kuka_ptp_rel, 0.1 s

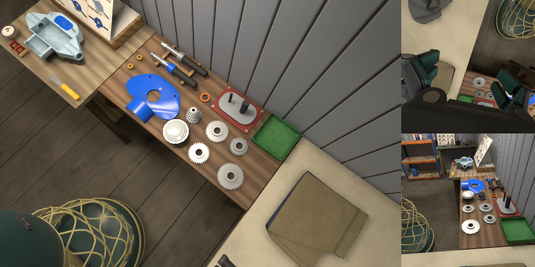R joints 168 3 -42 119 8 -51 -47, 481 -555 347, 0 0 -100, 0 100 0, 112. Torso joints 605. Camera 539 -383 1030, 24 19 -95, 63 -78 0

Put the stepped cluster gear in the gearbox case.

PTP_REL {A1 -0.77, A2 -0.84, A3 0.19, A4 0.19, A5 1.39, A6 0.13, A7 -0.02}
GRIP(111.9)
